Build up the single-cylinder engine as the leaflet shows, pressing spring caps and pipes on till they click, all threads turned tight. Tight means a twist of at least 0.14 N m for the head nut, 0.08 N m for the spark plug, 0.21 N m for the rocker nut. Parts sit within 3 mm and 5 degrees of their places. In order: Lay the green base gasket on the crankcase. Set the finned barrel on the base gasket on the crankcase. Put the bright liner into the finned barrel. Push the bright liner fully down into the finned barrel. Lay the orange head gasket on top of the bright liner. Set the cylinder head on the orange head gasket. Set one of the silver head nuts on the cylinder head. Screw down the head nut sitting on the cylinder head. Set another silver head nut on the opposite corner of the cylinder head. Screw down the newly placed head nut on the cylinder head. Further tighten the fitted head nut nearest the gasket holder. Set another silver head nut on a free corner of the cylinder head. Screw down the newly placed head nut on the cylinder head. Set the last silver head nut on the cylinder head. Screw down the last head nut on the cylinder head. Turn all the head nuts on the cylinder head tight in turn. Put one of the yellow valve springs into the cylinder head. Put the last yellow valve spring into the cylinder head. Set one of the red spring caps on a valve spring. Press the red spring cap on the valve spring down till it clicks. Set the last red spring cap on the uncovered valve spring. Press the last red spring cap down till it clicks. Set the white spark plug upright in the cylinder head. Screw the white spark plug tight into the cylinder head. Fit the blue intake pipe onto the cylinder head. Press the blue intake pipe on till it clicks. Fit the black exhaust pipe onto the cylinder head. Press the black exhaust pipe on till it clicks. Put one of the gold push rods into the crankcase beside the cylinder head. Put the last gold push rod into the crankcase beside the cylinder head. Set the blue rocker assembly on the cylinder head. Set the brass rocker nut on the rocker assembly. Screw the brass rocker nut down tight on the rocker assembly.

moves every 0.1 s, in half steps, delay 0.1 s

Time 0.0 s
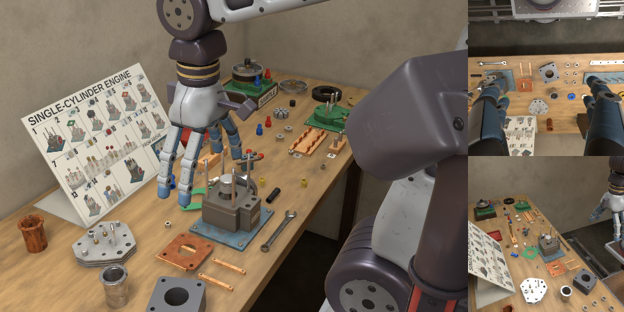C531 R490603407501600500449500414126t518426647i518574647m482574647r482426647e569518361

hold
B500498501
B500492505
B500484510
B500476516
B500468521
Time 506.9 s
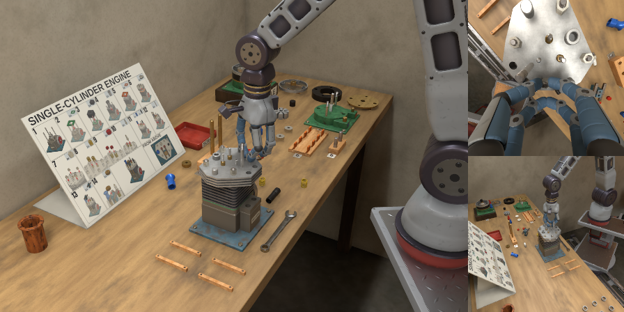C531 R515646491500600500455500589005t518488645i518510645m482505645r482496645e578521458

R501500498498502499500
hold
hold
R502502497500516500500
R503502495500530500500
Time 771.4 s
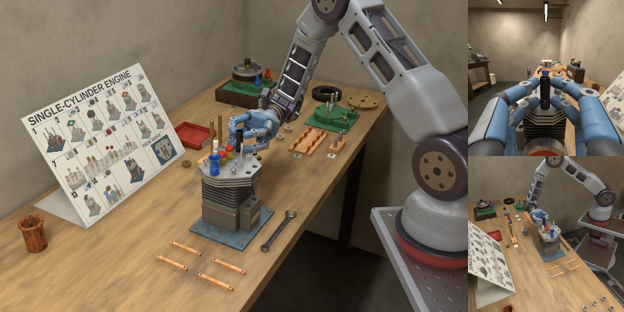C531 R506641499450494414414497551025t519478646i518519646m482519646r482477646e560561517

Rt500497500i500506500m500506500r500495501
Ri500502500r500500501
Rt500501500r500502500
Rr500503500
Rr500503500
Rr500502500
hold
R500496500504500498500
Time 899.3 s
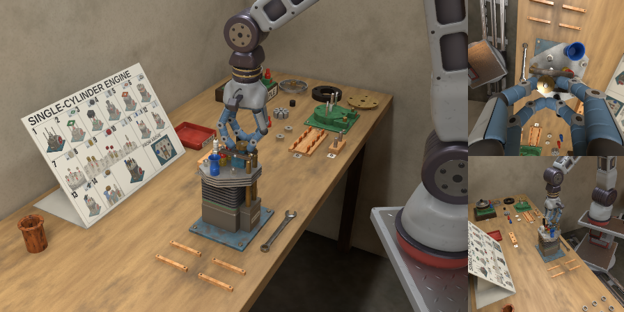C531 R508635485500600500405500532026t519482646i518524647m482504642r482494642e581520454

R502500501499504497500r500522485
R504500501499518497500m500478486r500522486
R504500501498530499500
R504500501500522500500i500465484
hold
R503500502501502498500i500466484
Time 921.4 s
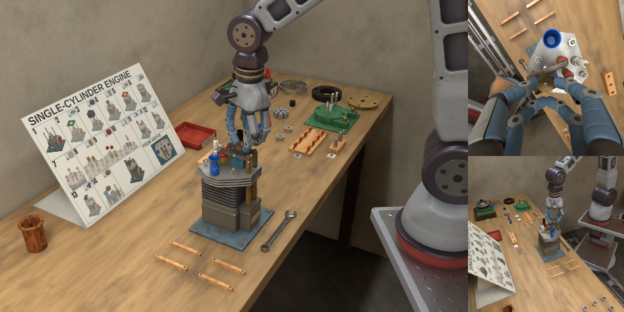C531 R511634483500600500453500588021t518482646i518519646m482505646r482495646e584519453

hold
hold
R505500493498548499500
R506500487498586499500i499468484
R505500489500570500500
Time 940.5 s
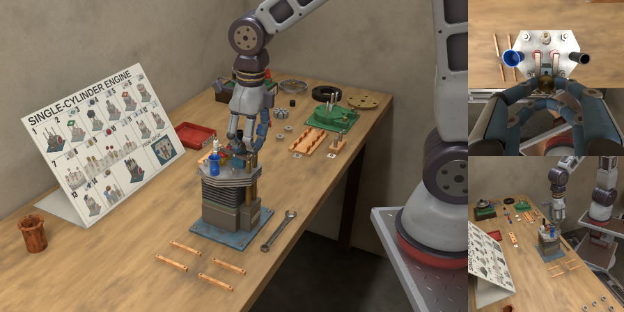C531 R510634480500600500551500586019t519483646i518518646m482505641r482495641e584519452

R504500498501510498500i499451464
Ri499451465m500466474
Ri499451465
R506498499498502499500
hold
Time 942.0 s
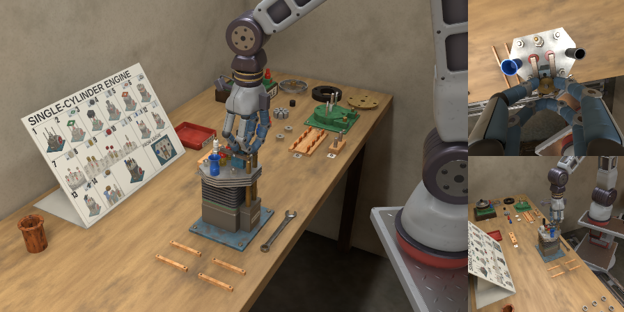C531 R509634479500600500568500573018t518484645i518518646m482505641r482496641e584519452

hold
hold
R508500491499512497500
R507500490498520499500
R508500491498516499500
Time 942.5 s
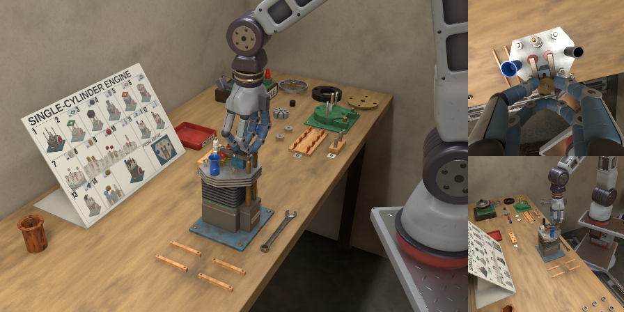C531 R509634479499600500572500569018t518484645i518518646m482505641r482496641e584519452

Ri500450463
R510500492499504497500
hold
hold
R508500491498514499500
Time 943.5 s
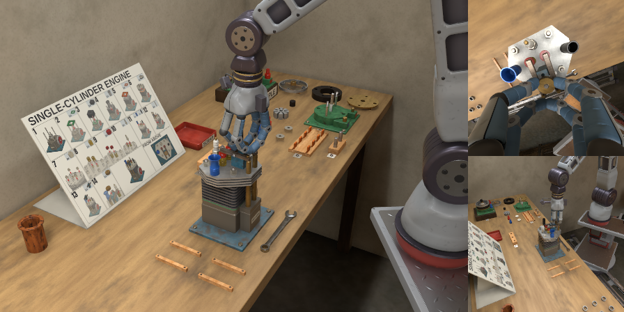C531 R509634479500600501580500561019t518484645i518518646m482505641r482496641e583519452

hold
hold
R507500490499514497500
R505500489498522499500
R507500490498518499500
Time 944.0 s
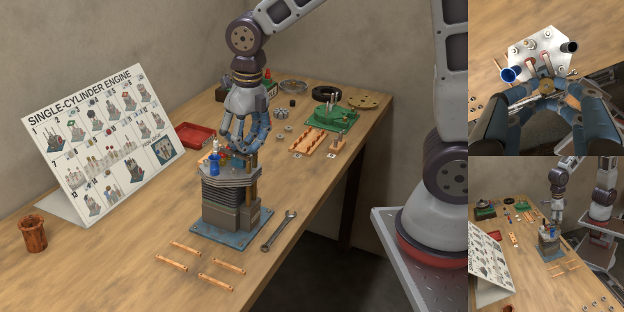C531 R508634479500600500583500555018t518484645i518518646m482505641r482496641e583519452

hold
hold
R507500490t499527485i500460476m500473482r500527482
R505500493t499510496i500485494m500490495r500510495
Rt500499500i500500501m500499500r500501500
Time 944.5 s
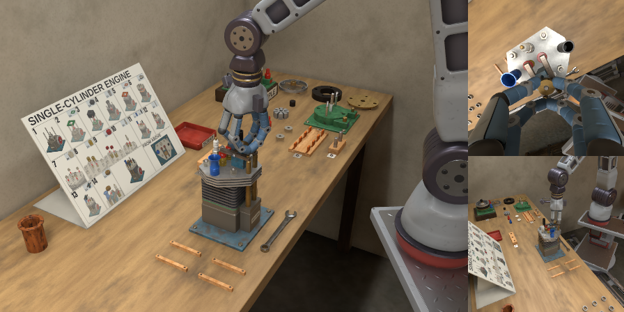C531 R508634479500600500585500552015t520486645i518517646m482505641r482495641e583519452

Ri500501500m500501500r500499500
Rt500499500
R503500495i500499499m500500499r500500499
R503500495t499499500i500500499m500502500r500498500
Rt499494500i500504499m500510502r500490502
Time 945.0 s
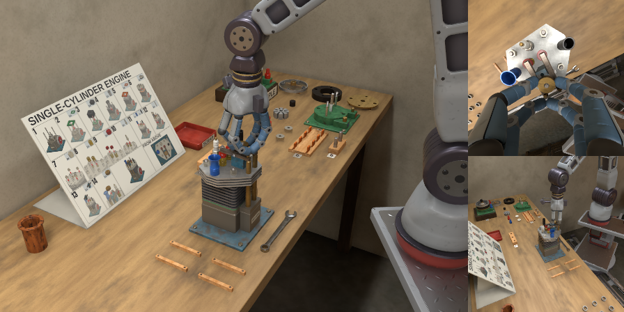C531 R509634478500600500585500552024t520481646i518521647m482508642r482493641e583519452

Rt498491500i500506500m500514504r500486504
Rt498491500i500506500m500514504r500485504
Rt499496501i500503501m500511503r500489503
Rt500501501i500500501
R500496500t500499501i500502501m500507501r500494501
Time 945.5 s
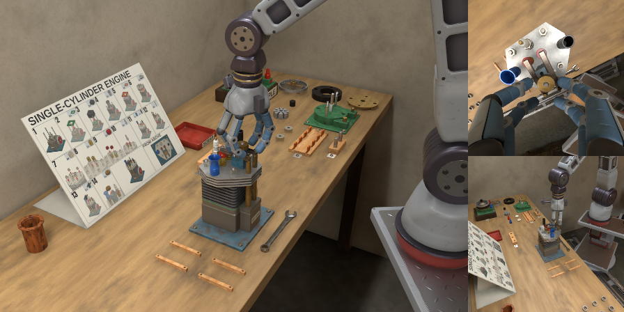C531 R509634478500600500585500552039t518472646i518527647m482523646r482477646e583519452

R500478500t500495500i500505500m500508501r500492501
R500452500t500491499i500509499m500511500r500489500
R500416500t500489500i500511500m500512500r500488500
R500392500t500489500i500512500m500512500r500487500
R503400499t500489500i500512500m500512500r500487500
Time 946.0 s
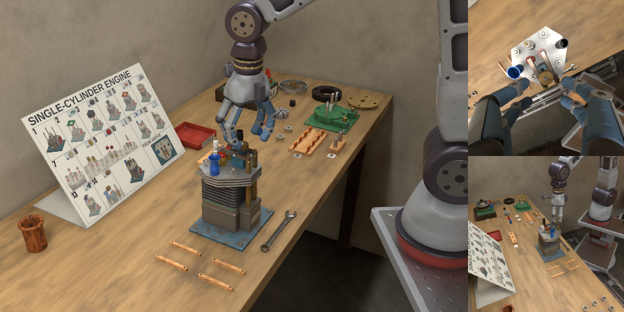C531 R509618478500600500585500552060t518461647i518538647m482538647r482463647e591517449

R500432500t500490500i500510500m500511500r500489500
R500466500t500494500m500507500
hold
hold
hold
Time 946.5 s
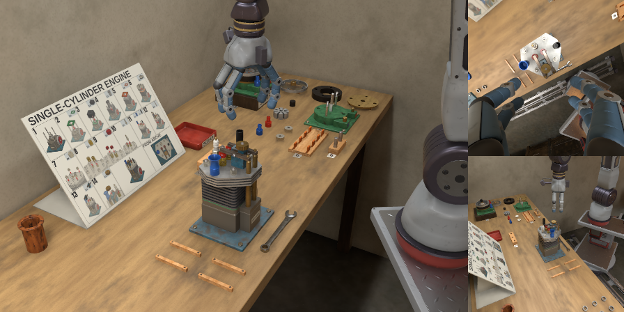C531 R509609478500600500585500552079t518452647i518547647m482548647r482452647e594517448

hold
hold
hold
hold
R500502500
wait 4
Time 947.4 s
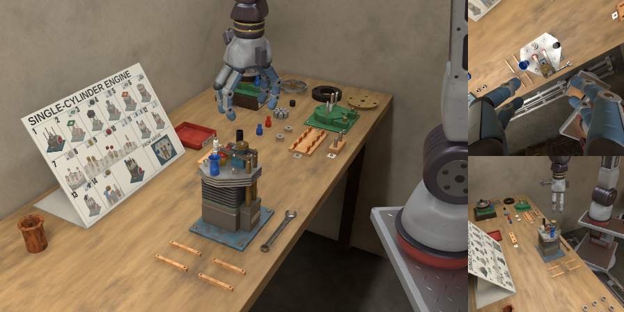C531 R509609478500600500585500552079t518452647i518547647m482548647r482452647e594517448

hold
hold
hold
hold
hold
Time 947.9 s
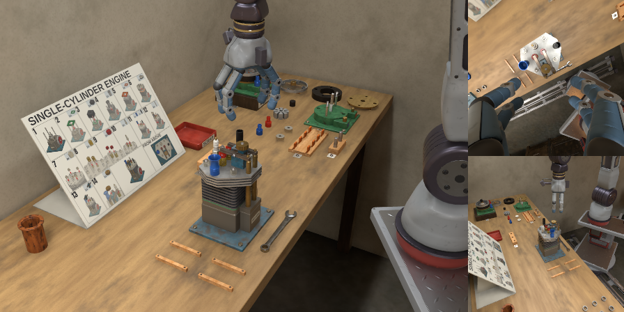C531 R509609478500600500585500552079t518452647i518547647m482548647r482452647e594517448

done
